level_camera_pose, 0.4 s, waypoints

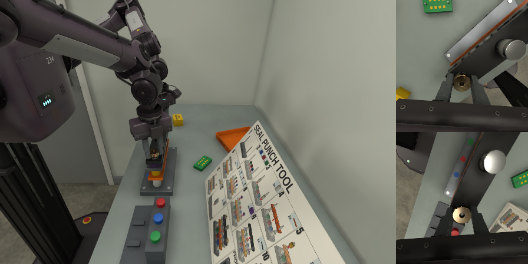R -125 386 490, 0 100 0, 85 0 53, 31. L -129 385 673, 0 100 0, -70 0 -72, 31. Base. Camera 1401, 2 53 85, 100 -3 0
R469596373500600500585500553031 L468596418500600500430500428031 B500500500

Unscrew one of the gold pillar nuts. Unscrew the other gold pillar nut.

R469597372500600500512500599000 L467596418500600500512500401000
